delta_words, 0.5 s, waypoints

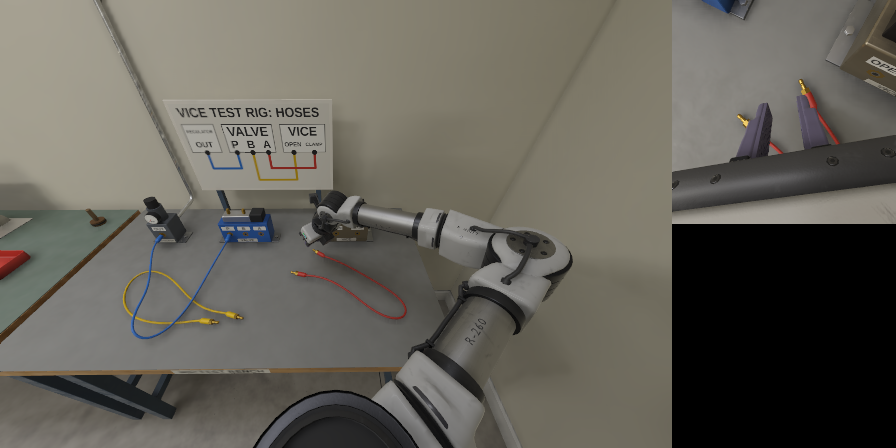R -76 512 525, -32 87 38, 77 -1 64, 28. Base. Head 0 40. Camera 622, 0 64 76, 100 0 0

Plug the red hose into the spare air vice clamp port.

R left 1 B500443500
